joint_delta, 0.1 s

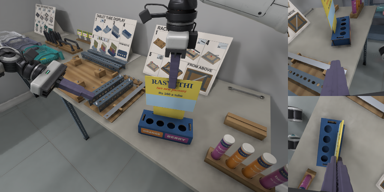R joints 108 1 -90 59 105 -102 152, 509 4 217, -1 -4 -100, 100 -4 0, 1. L joints 69 78 -71 89 -41 71 -85, 471 300 138, 17 -80 -57, -99 -14 -10, 0. Torso joints 277. Base. Camera 152 18 473, 73 16 -67, 22 -98 0

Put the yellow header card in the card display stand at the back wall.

R497509503513498509504499 L500500500500500500501500 B500500500
